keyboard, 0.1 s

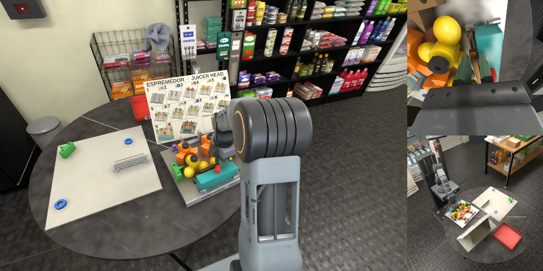R 70 579 510, 0 100 0, 47 0 -89, 19. Base. Head -20 41. Camera 675, 0 66 75, 100 0 0

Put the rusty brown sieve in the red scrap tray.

> f1 z10
